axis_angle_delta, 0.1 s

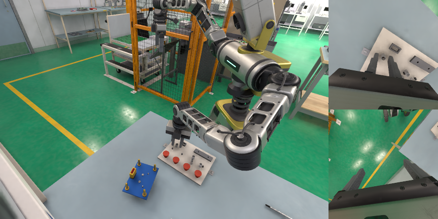R 377 -317 359, 0 0 -100, 0 100 0, 110. L 360 121 33, 0 0 -100, -86 51 0, 28. Base. Camera 565 616 647, -20 -76 -61, -98 21 6

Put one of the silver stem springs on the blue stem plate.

right position: 0.0 0.0 0.0
left position: -0.1 0.0 0.0
base: 0.0 0.0 0.0
